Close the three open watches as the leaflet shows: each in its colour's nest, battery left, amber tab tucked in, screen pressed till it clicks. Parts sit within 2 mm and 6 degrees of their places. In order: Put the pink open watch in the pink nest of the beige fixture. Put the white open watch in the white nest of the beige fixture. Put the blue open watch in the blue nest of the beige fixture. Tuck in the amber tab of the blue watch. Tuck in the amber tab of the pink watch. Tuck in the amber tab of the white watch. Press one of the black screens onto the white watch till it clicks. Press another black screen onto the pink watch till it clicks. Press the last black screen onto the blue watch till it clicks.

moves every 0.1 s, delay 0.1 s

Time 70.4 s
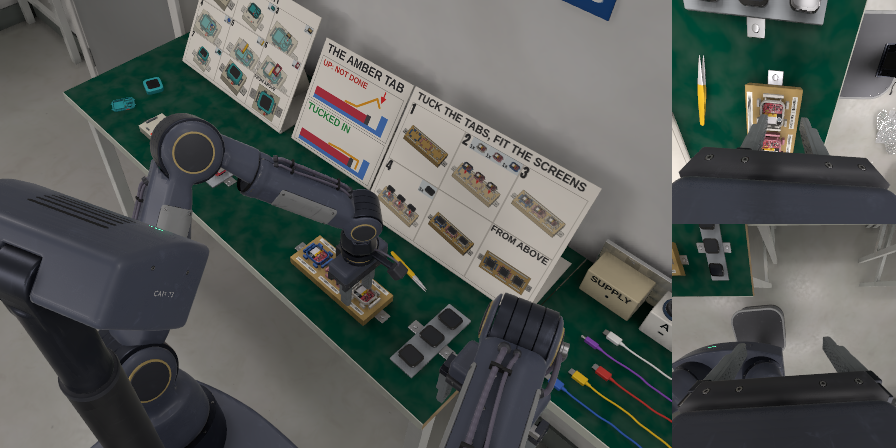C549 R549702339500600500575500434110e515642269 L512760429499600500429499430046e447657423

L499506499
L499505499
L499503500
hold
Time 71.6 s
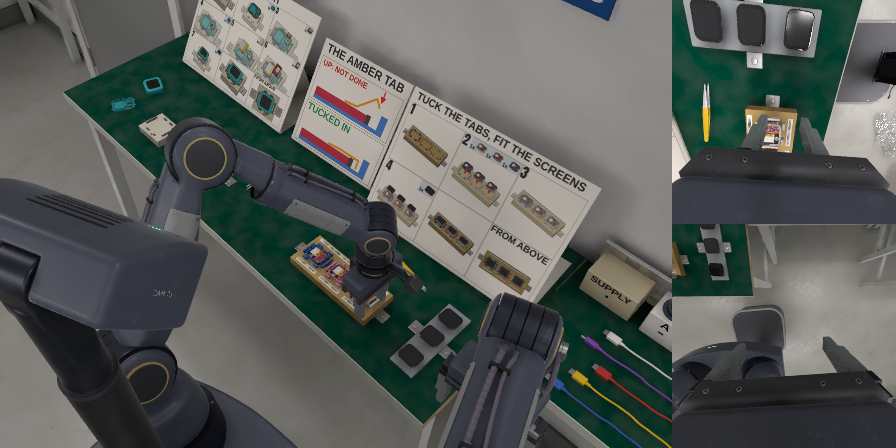C549 R549702339500600500575500434110e515642269 L518758422499600500428500431046e454658420

L533501459
L529502463500501499500e529511488
L519506475
L510509487
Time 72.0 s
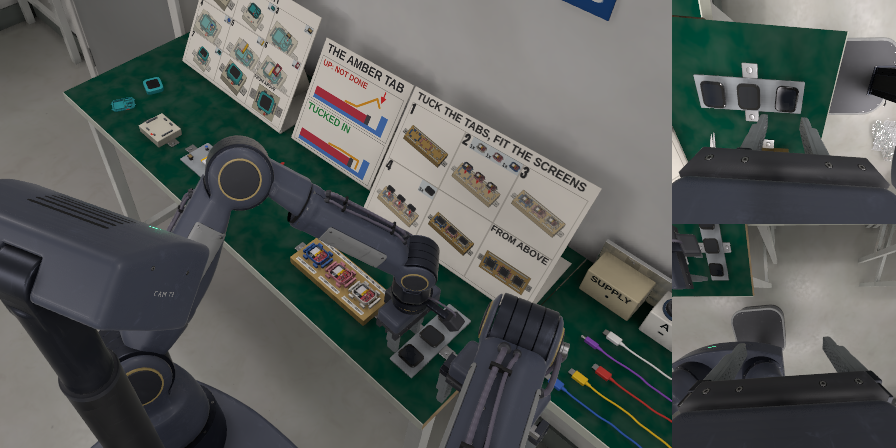C549 R549702339500600500575500434110e515642269 L534759402499600500427500432046e467661414

L504507495
L500504499
hold
hold
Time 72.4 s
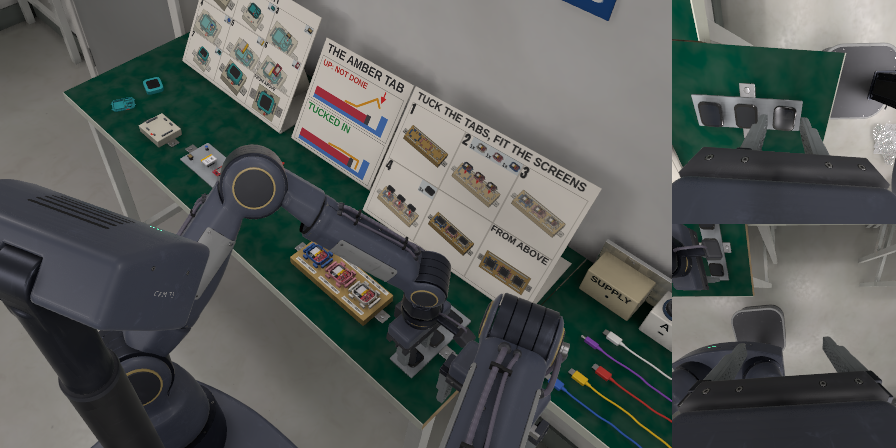C549 R549702339500600500575500434110e515642269 L537762399500600500426500432046e471663413

hold
hold
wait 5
L499503501500502500500
L499507502
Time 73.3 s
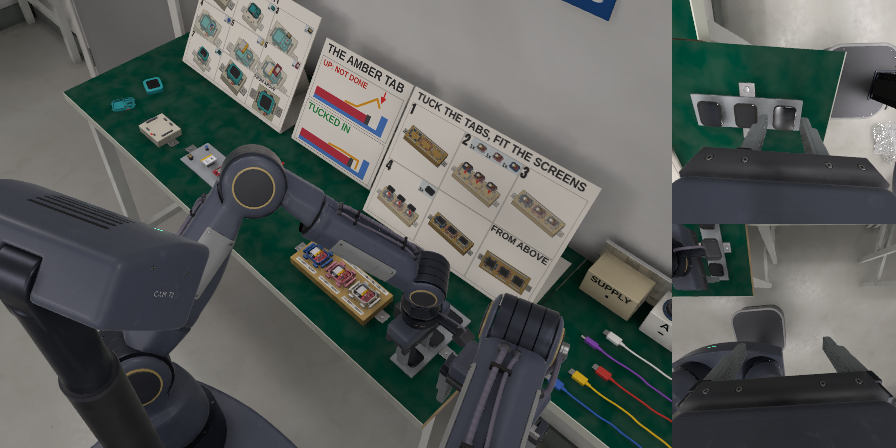C549 R549702339500600500575500434110e515642269 L537762399500600500426500433046e471663413

L499509502500502500500
L498508501
L498504500
L499501500
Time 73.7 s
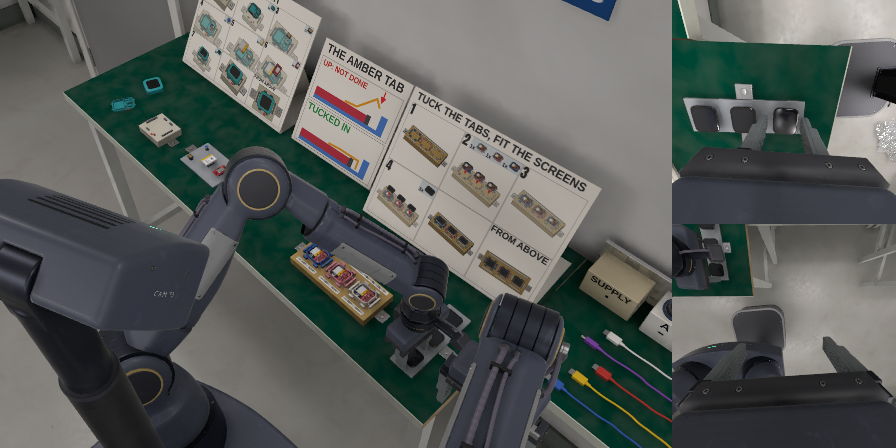C549 R549702339500600500575500434110e515642269 L537766400500600500424500435046e472665414

hold
hold
L499499500500500500484
hold
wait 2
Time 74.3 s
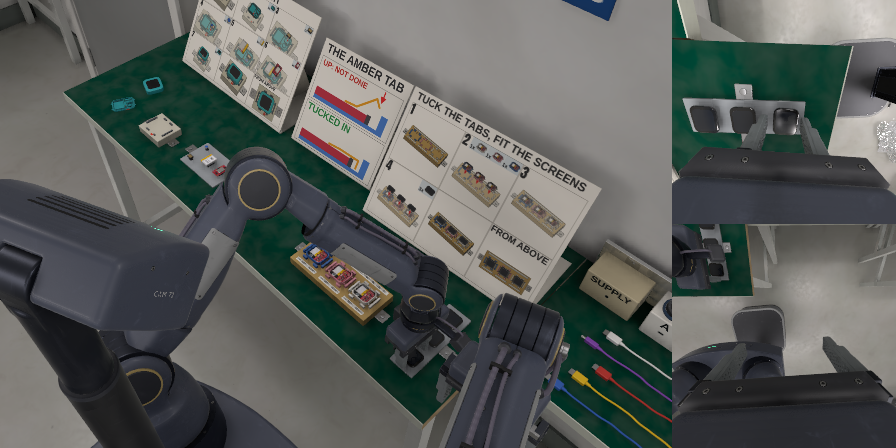C549 R549702339500600500575500434110e515642269 L537766400500600500424500434042e472665414

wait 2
L499499500
L499496500
L499491501
L497483503
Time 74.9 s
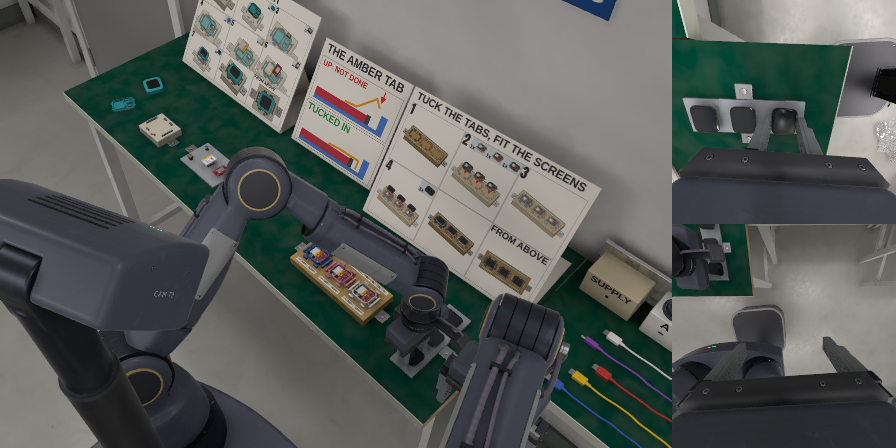C549 R549702339500600500575500434110e515642269 L537765400500600500424500434035e472665414

L494477507
L487481518500499500500
L480488529500498500500
L476495537500497500500
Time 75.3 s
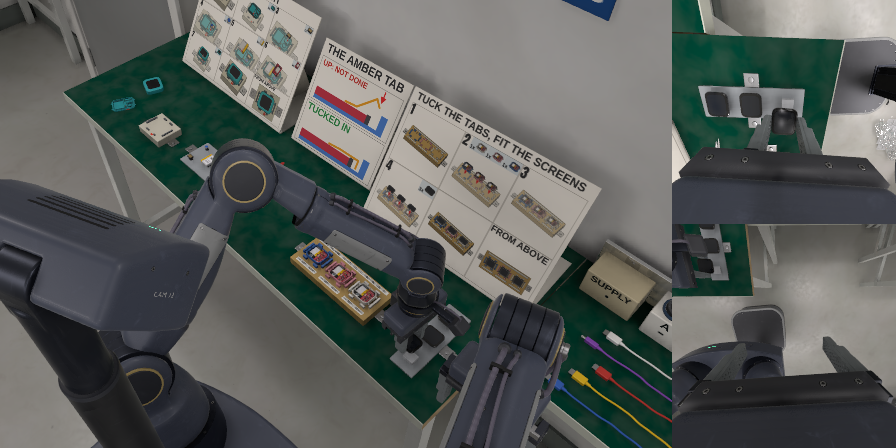C549 R549702339500600500575500434110e515642269 L534758404500600500425500434035e466661415

L475498539
L475500538500498500500
L478501533500498500500
L485503522500498500500
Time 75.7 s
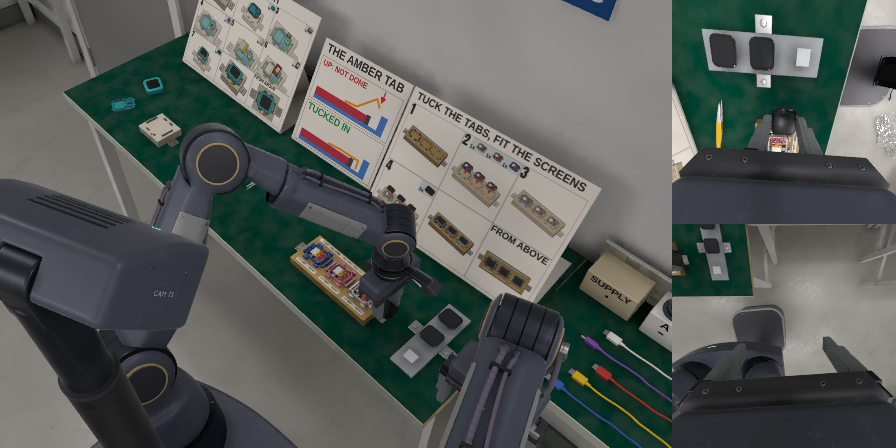C549 R549702339500600500575500434110e515642269 L524756421500600500427500431035e456659421

L492504512
L497503504
L499501500
hold
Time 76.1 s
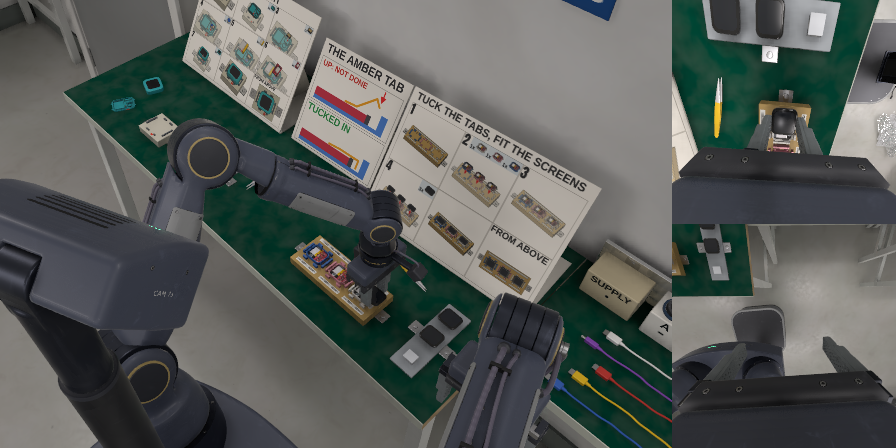C549 R549702339500600500575500434110e515642269 L520758427500600500429500430035e452660423

hold
L499500500
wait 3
L496499502
L493499506
